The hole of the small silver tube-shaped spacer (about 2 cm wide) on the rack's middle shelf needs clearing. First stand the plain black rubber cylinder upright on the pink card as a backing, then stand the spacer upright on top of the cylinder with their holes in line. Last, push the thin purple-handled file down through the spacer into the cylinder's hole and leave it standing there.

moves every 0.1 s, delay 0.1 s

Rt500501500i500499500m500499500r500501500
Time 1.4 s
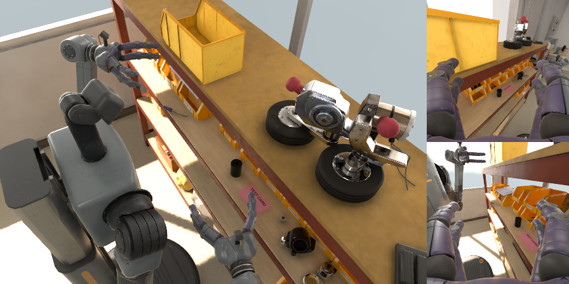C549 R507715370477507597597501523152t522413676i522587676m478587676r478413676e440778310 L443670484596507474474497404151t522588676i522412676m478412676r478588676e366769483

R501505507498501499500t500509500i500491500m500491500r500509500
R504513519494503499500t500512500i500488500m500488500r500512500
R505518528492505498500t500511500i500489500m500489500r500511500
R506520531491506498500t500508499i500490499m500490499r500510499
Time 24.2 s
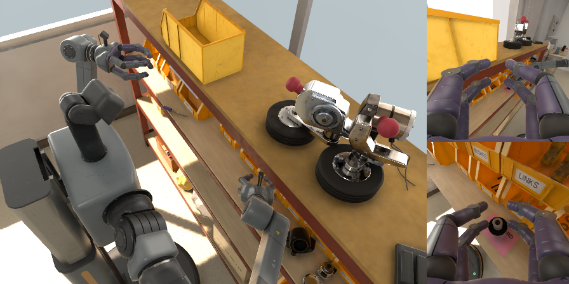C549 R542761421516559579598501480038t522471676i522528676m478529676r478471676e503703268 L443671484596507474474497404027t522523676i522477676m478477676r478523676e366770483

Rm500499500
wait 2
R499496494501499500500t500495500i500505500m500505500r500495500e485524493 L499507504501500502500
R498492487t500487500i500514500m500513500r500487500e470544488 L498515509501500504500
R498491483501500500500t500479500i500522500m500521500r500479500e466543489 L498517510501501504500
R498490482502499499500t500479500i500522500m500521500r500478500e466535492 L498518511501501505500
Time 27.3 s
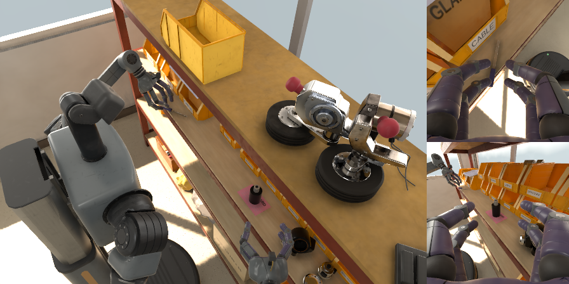C549 R541747366506517598600500494090t522446676i522554676m478554676r478445676e435761284 L443774549555581479465500406027t522523676i522477676m478477676r478523676e342753485

hold
hold
hold
hold
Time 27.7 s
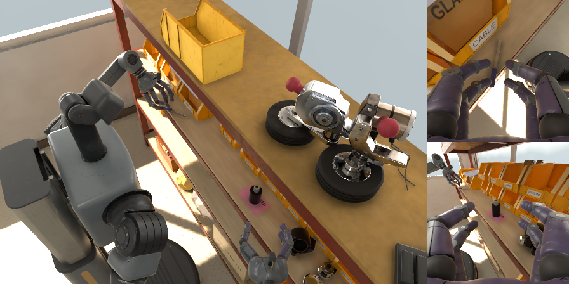C549 R541747366506517598600500494090t522446676i522554676m478554676r478445676e435761284 L444774549555581480466500406027t522523676i522477676m478477676r478523676e342753485

L506507503
L511514506
L509515505
L504512502
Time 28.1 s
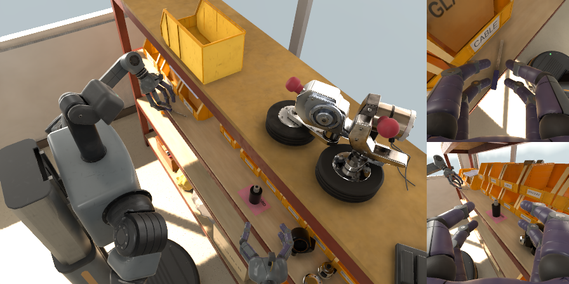C549 R541747366506517598600500494090t522446676i522554676m478554676r478445676e435761284 L447778550555581480466500406027t522523676i522477676m478477676r478523676e343753487

L501507500
L500502499
hold
Lt500496500i500503500m500503500r500497500
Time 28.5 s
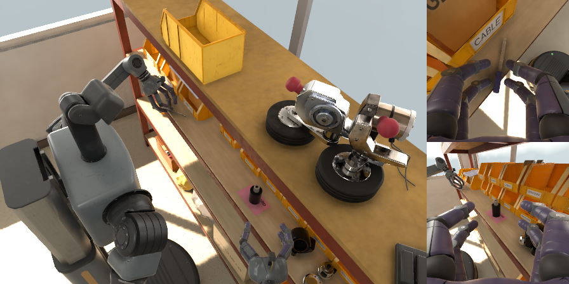C549 R541747366506517598600500494090t522446676i522554676m478554676r478445676e435761284 L447780551555581480466500406027t522523676i522477676m478476676r478523676e343753486

Li500504500m500504500r500496500
Lt500496500
Lt500496500i500504500m500504500r500496500
Lt500496500i500504500m500504500r500496500
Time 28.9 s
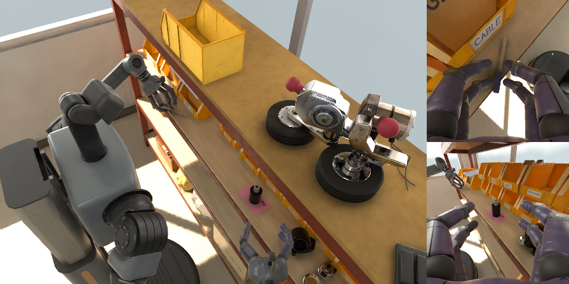C549 R541747366506517598600500494090t522446676i522554676m478554676r478445676e435761284 L447780551555581480466500406020t522519676i522480676m478478676r478520676e343753486

Lt500496500i500504500m500504500r500496500
Lt500496500i500504500m500504500r500496500
Lt500496500i500504500m500504500r500496500
Lt500496500i500504500m500505500r500496500
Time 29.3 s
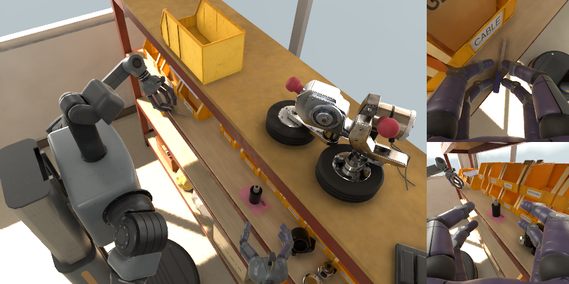C549 R541747366506517598600500494090t522446676i522554676m478554676r478445676e435761284 L447780551555581480466501406010t522514676i522484676m478481676r478516676e343753486

Lt500496500i500504500r500496500
Lt500496500i500504500m500501500r500501500
Lt500496500i500504500m500500499r500501500
Lt500496500i500504500
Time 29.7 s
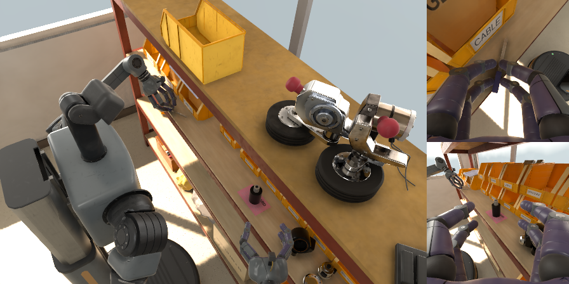C549 R541747366506517598600500494090t522446676i522554676m478554676r478445676e435761284 L447780551555581480466501406001t522509676i522489676m478483676r478515676e343753486

Li500504500
Lt500498499i500504498m500505499r500495498
Lt500489494i500517491m500518493r500481492
Lt500479487i500531481m500532484r500467482
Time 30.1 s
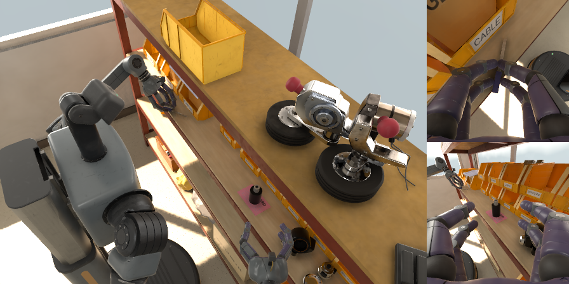C549 R541747366506517598600500494090t522446676i522554676m478554676r478445676e435761284 L447780551555581480466500406000t522507675i522492675m478484675r478513675e343754486

Lt500472482i500539473m500541476r500459474
Lt500473483r500460475
Lt500474484
Li500538475m500539477
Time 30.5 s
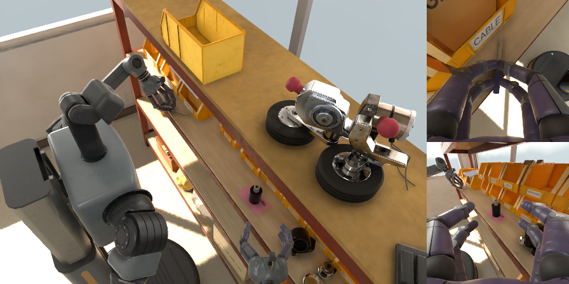C549 R541747366506517598600500494090t522446676i522554676m478554676r478445676e435761284 L447780551555581480466500406000t522505674i522493674m478486674r478512675e343754486

L501498499
L503487492498500497500
L507477483495500492500e504510490
L515479471491500486500e508520480
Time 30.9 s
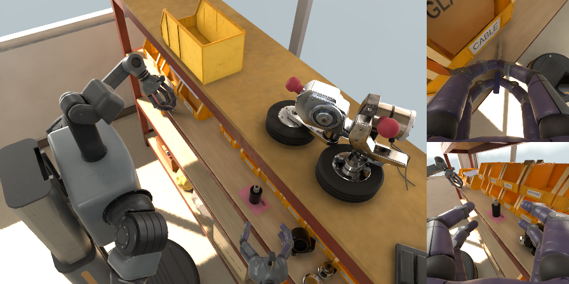C549 R541747366506517598600500494090t522446676i522554676m478554676r478445676e435761284 L449775547560577477466499406000t522505674i522493674m478486674r478512675e344755484

L524486461487500482500e511527471
L528493457482497484500e513527469
L528496458477494489500
L525496463474490497500
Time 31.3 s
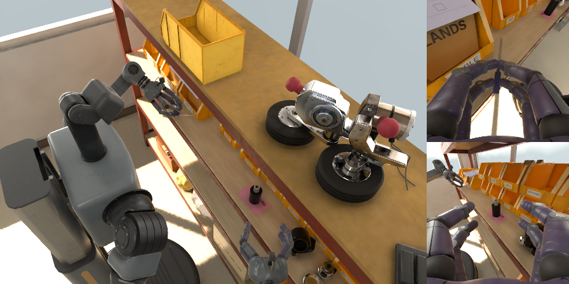C549 R541747366506517598600500494090t522446676i522554676m478554676r478445676e435761284 L460770528576554464469481407000t522505674i522493674m478486674r478512675e349766472

L521496469473486505500
L517496476473484511500
L513496480474484514500
L511495484476483516500
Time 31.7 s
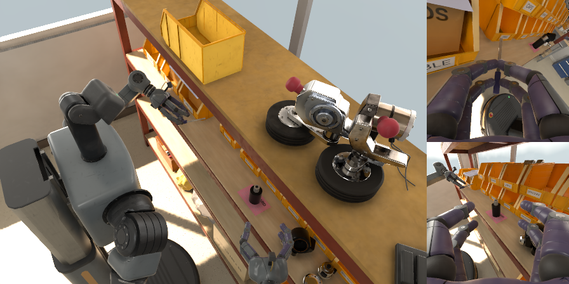C549 R541747366506517598600500494090t522446676i522554676m478554676r478445676e435761284 L468768516577551461496442418000t522505674i522493674m478486674r478512675e349767468

L510496486477482517500e498498503
L510496486478481517500
L510496486478480516500
L510495484478480516500
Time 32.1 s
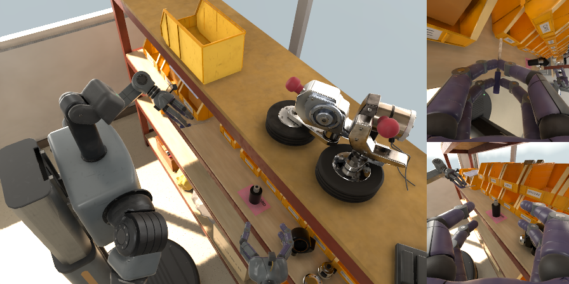C549 R541747366506517598600500494090t522446676i522554676m478554676r478445676e435761284 L473766510573558464535423447000t522505674i522493674m478486674r478512675e348766470

L512494482478480516500
L514494479478480515500
L515494476477480514500
L517493472477479514500e508503506
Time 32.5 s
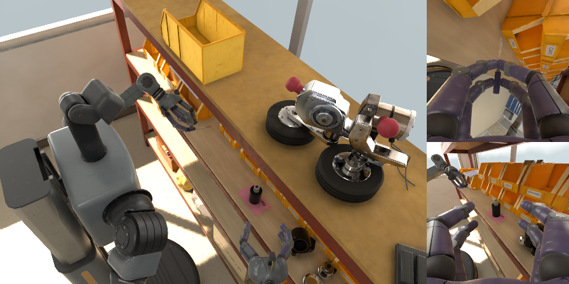C549 R541747366506517598600500494090t522446676i522554676m478554676r478445676e435761284 L478764501569563466564424489000t522505674i522493674m478486674r478512675e348764474

L520492468477479513500
L522490464476480512500
L524490460475480512500
L526490457476481511500e521510504
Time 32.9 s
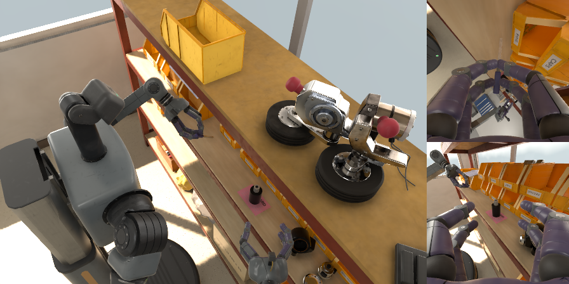C549 R541747366506517598600500494090t522446676i522554676m478554676r478445676e435761284 L488760484567565464574443536000t522505674i522493674m478486674r478512675e354767478

L526490455477483509500e525513500
L527489453477485508500e526513498
L527488453478486507500e528514496
L526488454479487506500e530515492
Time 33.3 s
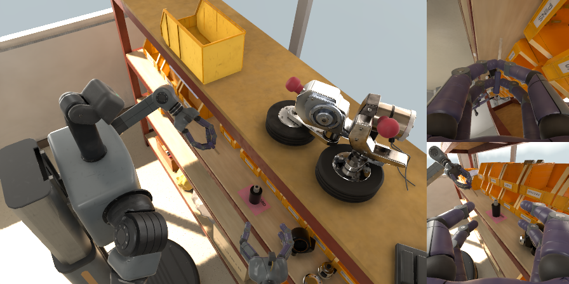C549 R541747366506517598600500494090t522446676i522554676m478554676r478445676e435761284 L499756463568561459567471568000t522505674i522493674m478486674r478512675e366772477

L526488454479487506500e531516487
L526486454480487505500e532515483
L526484455481487504500e532515479
L526480456483486502500e530514475
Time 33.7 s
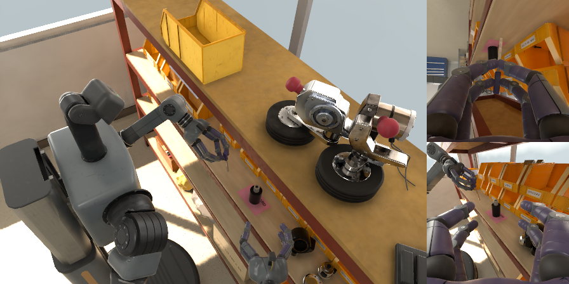C549 R541747366506517598600500494090t522446676i522554676m478554676r478445676e435761284 L511750443571555456553500585000t522505674i522493674m478486674r478512675e380779471

L525477457486485500500e528512472
L523471461493482496500e527509477
L521466467500480493500e528503495
L516476479501484495500e528500502
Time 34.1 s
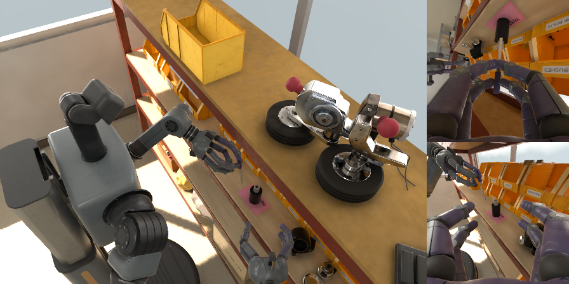C549 R541747366506517598600500494090t522446676i522554676m478554676r478445676e435761284 L522737426583546470529509595000t522505674i522493674m478486674r478512675e394782463

L512490490501490500500e525500497
L510497495501493503500e525500493
L510497494500494504500e525499493
L510498493500493504500e526498496
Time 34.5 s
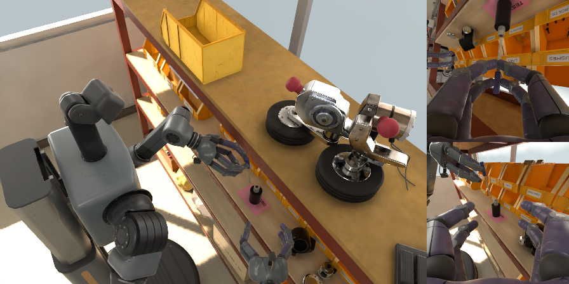C549 R541747366506517598600500494090t522446676i522554676m478554676r478445676e435761284 L527734422585549482516509598000t522505674i522493674m478486674r478512675e405782460

L510497492501493504500e530492514
L510497493501494504500e535481540
L513501496500493505500e537476544
L517506499499492507500e537477530
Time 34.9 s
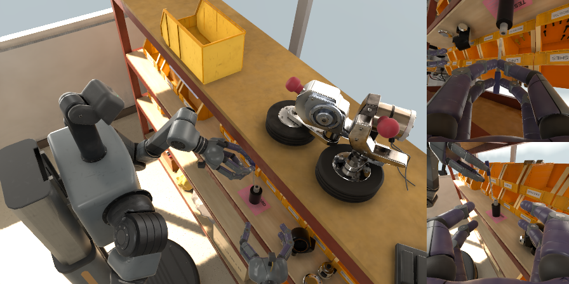C549 R541747366506517598600500494090t522446676i522554676m478554676r478445676e435761284 L532734420584554492504508600000t522505674i522493674m478486674r478512675e420775472

L514505499499495506500e526484515
Le510493506
hold
hold
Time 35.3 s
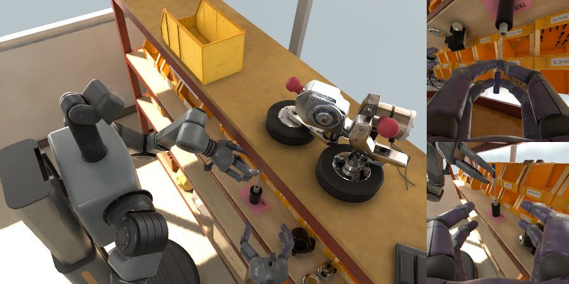C549 R541747366506517598600500494090t522446676i522554676m478554676r478445676e435761284 L535736419581559496499509600000t522505674i522493674m478486674r478512675e427771476

hold
hold
hold
hold
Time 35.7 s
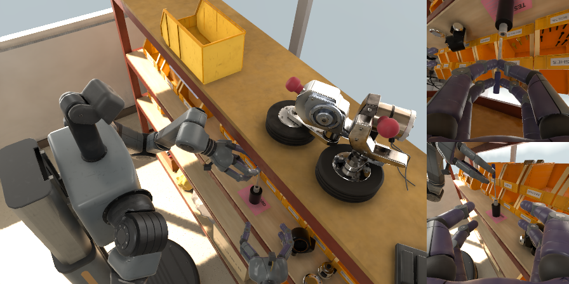C549 R541747366506517598600500494090t522446676i522554676m478554676r478445676e435761284 L535736419581559495499509600000t522505674i522493674m478486674r478512675e427771476

L500501500e500498505
L500502500500501500500e501495511
L501503501501502500500e500493514
L501503501501503500500e499493514
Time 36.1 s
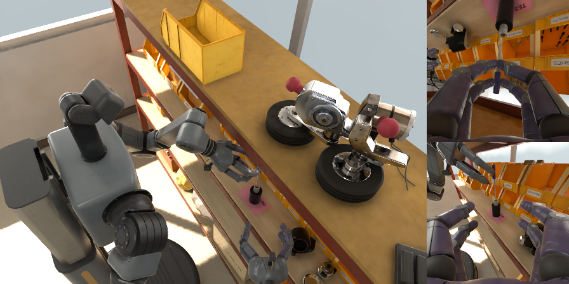C549 R541747366506517598600500494090t522446676i522554676m478554676r478445676e435761284 L535736419581559495500508600000t522505674i522493674m478486674r478512675e427769480

L501503501e499493513
L500502501501502501500e500493512
L500502501501502501500e501492511
Le501493510
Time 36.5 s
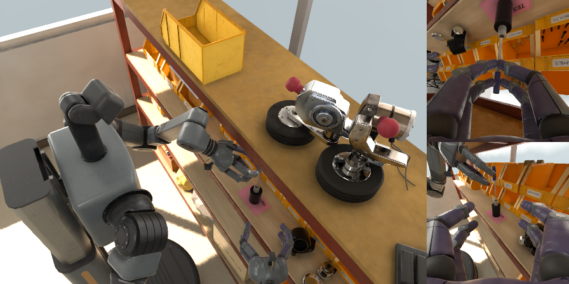C549 R541747366506517598600500494090t522446676i522554676m478554676r478445676e435761284 L535738420580560493504507600000t522505674i522493674m478486674r478512675e427766486

hold
hold
hold
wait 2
L500501500e500496506
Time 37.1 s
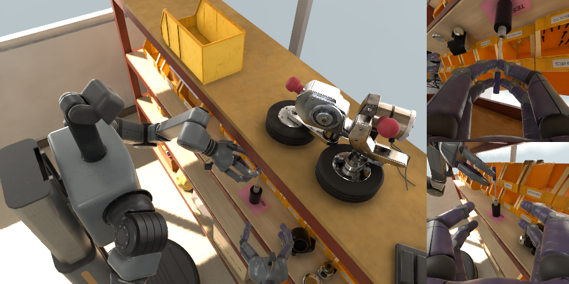C549 R541747366506517598600500494090t522446676i522554676m478554676r478445676e435761284 L536738420580560493504507600000t522505674i522493674m478486674r478512675e427765487

Le500493510
L500502501e500492510
L500502501e500493510
L500503500e499496506
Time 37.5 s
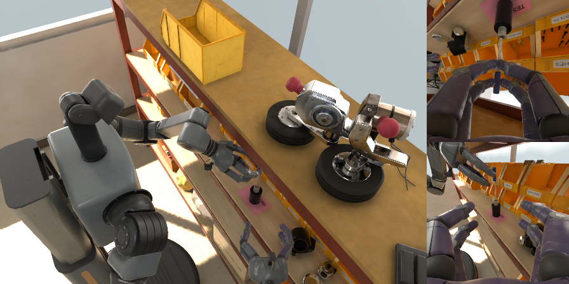C549 R541747366506517598600500494090t522446676i522554676m478554676r478445676e435761284 L536739420580560493504507600000t522505674i522493674m478486674r478512675e427762491

L500503500
L499503500
L499503500
hold
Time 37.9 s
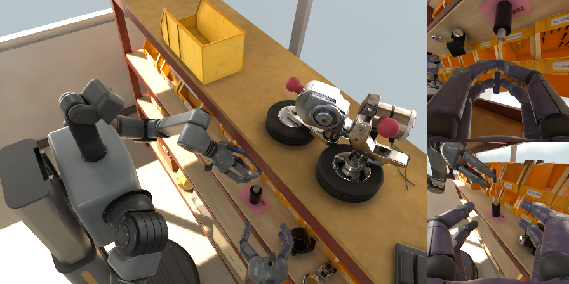C549 R541747366506517598600500494090t522446676i522554676m478554676r478445676e435761284 L536740420580560493504507600000t522505674i522493674m478486674r478512675e426762492

hold
hold
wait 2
L500506500
L500513500
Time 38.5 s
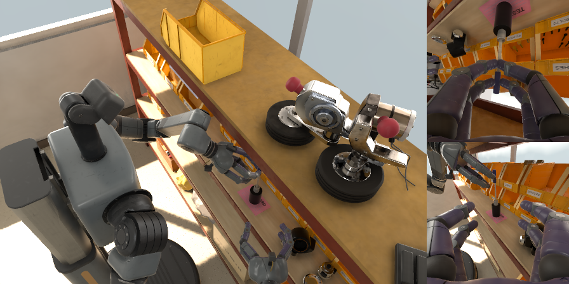C549 R541747366506517598600500494090t522446676i522554676m478554676r478445676e435761284 L536741420580560493504507600000t522505674i522493674m478486674r478512675e426762492

L500520500
L499523500
L499526500
L499527500
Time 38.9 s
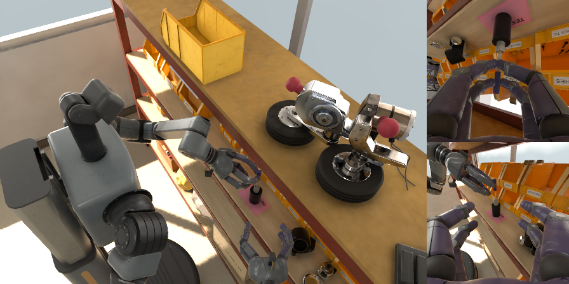C549 R541747366506517598600500494090t522446676i522554676m478554676r478445676e435761284 L536751420580560493504507600000t522505674i522493674m478486674r478512675e419764492

L500524500
L500519500
L499514500
L500509501
